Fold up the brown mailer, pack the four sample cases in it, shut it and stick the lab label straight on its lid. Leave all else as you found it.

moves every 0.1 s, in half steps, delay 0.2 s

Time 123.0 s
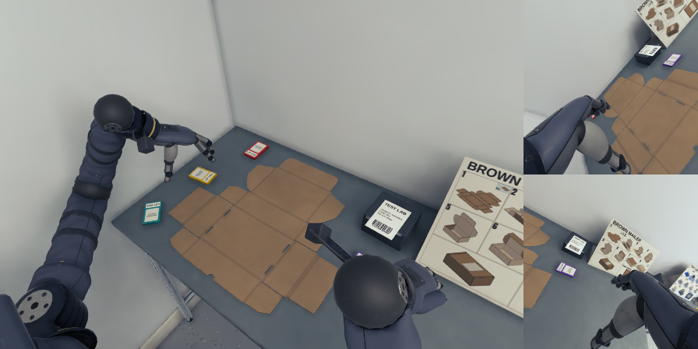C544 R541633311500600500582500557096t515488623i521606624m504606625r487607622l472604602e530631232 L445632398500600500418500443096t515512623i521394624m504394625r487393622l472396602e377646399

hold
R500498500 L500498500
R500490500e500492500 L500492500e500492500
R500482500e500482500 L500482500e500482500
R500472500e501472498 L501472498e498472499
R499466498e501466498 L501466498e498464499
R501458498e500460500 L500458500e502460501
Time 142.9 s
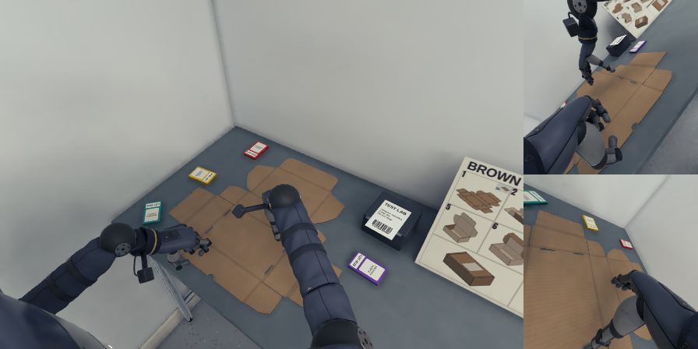C544 R492689395500600500480500598096t515488623i521606624m504606625r487607622l472604602e519641295 L441687367511599507416513448013t517474606i518435607m506456574r490460566l478461559e353656304

R498552499 L496538499e500500485
R498538499 L496536499m500499500
R501528496 L498524499
R501526496
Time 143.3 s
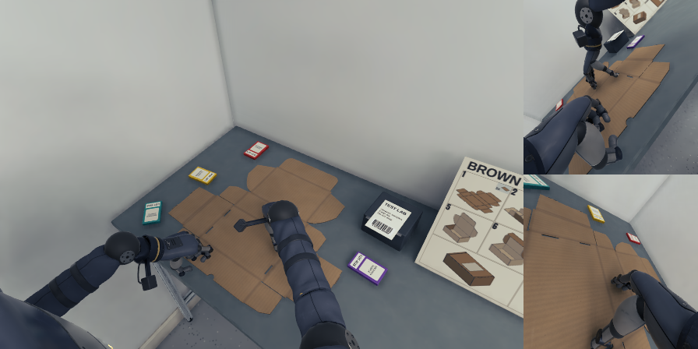C544 R491698396500600502480498598096t515488623i521606624m504605624r487607622l472604602e515642295 L441695367512599507416514448014t518474606i517433607m506457574r490460566l478461559e353656302

R501524498m501501501
L500502506
L501506504
Rm501503502 L502528507
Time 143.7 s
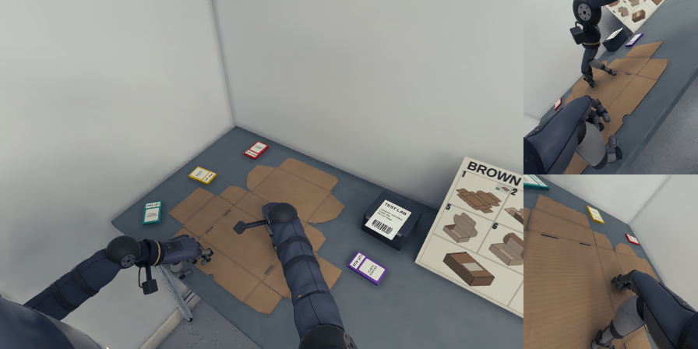C544 R491698396500600503480497598096t514486623i521606624m503604624r487607622l472604602e515643295 L440696367512599507416514448014t518474606i517433607m506456574r490460566l478461559e353656302

Rt501502501m501503502 L506548510
Rm502504502 L509540515
L512516518
L515504523
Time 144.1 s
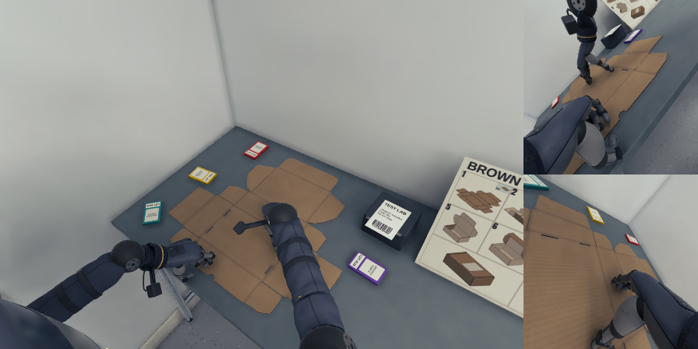C544 R491698396500600504480496598096t515487623i521606624m503605625r487607622l472604602e515643294 L441702368512599508416515448014t518473606i517433607m506456574r490460566l478461559e354657302

Rt501502501m502505500 L518504527
L513502520
L505500512t499500501
Rt502502501 L506496508t498498500
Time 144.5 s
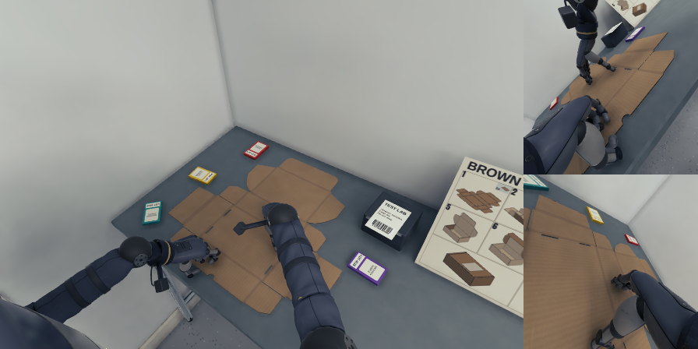C544 R491698396500600504480496598096t514487623i521606624m504608625r487607622l472604602e515643295 L444702371512599507416514448015t518474607i517433607m506456574r490460566l478461559e357658306

L506488508
L506476510
Rt503502501m501501501 L507466514
R503524497m501499501 L511458520t499496498
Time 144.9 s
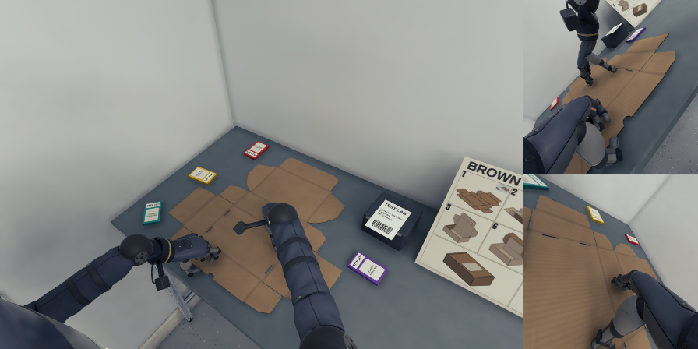C544 R491698396500600503480497598096t514488623i521606624m504609625r487607622l472604602e515643295 L444700371512599507416514448016t517475608i517433607m506456574r490460566l478461559e357658306

L515454521t500499499
Rm500498501 L521454528t501500500
R501524496 L522460533t501501500
Rm500497501 L509482515
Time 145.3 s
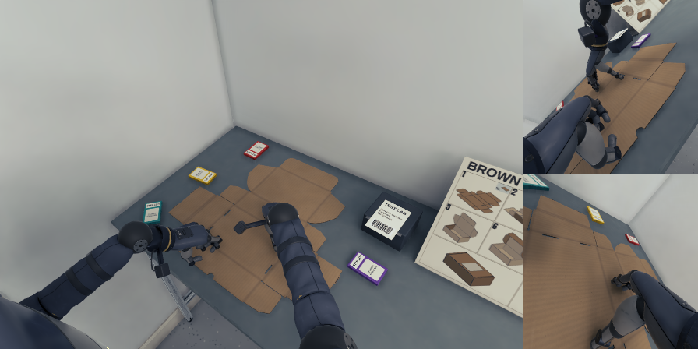C544 R491698396500600503480497598096t515487623i521606624m505609625r487607622l472604602e515643295 L447690376512599508416515448013t517472606i517433607m506456574r490460566l478461559e360658312

L489506489
Rm500497501 L468530465503500497500e464494447
Rt502504501 L462546455506500491500
L472558466507500487500
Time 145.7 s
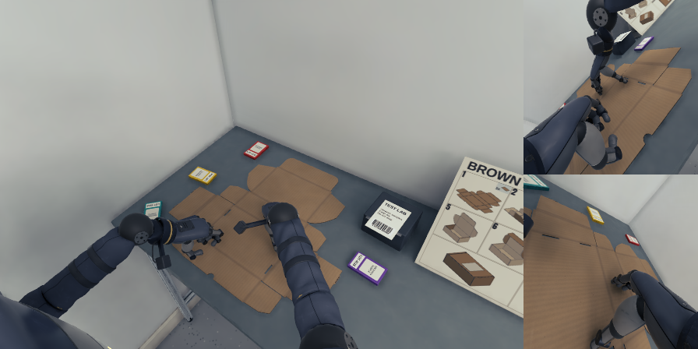C544 R491698397500600503480497598096t515486623i521606624m505608625r487607622l472604602e515643295 L446690374513599508416516448014t517473606i517433608m506456574r490460566l478461559e358658309

Rm500496502 L489560487507500487500
R503524495t503504502m500495502 L504542507
Rm500494502 L514516518
Rt503505502 L517502523
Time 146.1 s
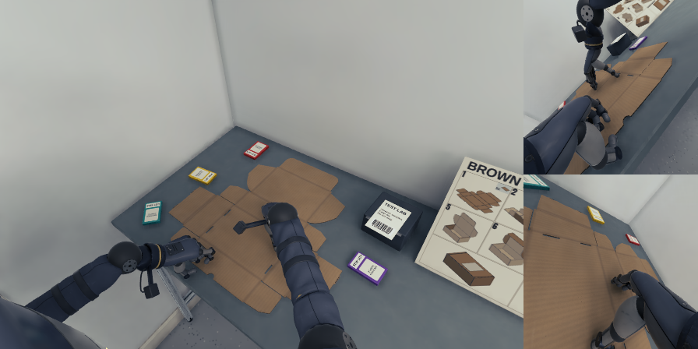C544 R491698396500600503479497598096t515487622i521606624m504609625r487607622l472604602e515643295 L442700369521597513418524449014t517473606i517433608m506456574r490460566l478461559e352656301

Rm500494502 L517498521
Rm500493502 L515486521497500503500
L515470521496500507500
L518460525493500511500
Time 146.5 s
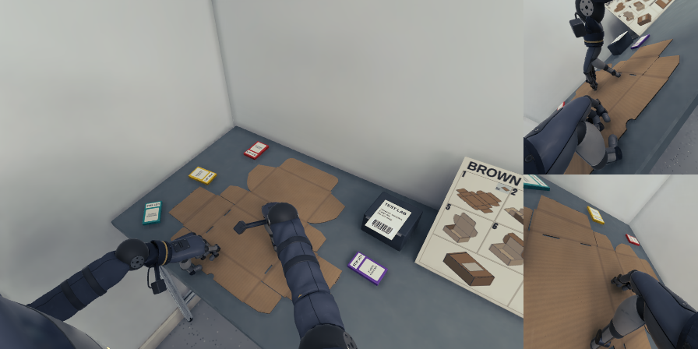C544 R491698396500600503479497598096t515487623i521606624m504609625r487607622l472604602e515642295 L446699373520597512417523449014t517473606i517433608m506456574r490460566l478461559e356657305

Rm500492502 L523460531490500514500
L529464539
Rt502505502m500491503 L534470544
L537482547
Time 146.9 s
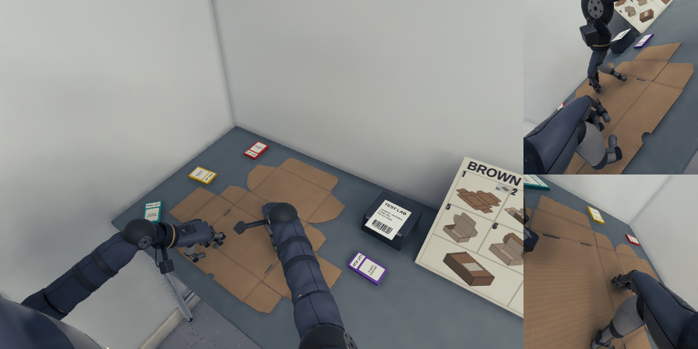C544 R491698396500600503479497598096t515487623i521606624m504608625r487607622l472604602e515642295 L450691379512599508416515448014t517473606i517433608m506456574r490460566l478461559e363659314

Rm500491503 L539492550
Rt502506502 L539506550
Rm500490502 L537518549e545500533
L534528544e541498525
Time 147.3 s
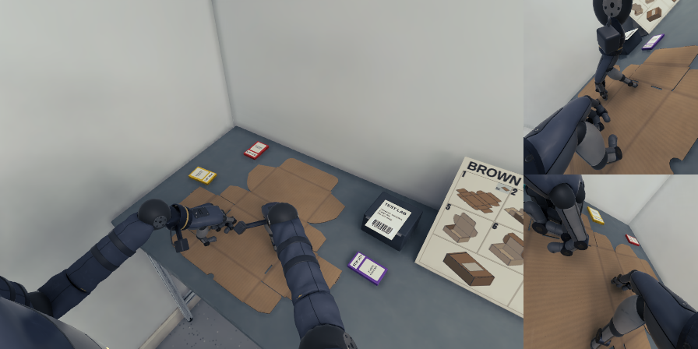C544 R491698396500600503479497598096t515487623i521606624m504608625r487607622l472604602e515643295 L458688389512599507416514448014t517473606i517433608m506456574r490460566l478461559e372659324

L530532537500500500500e534498521
Rm500489502 L517522523e518498511
hold
hold
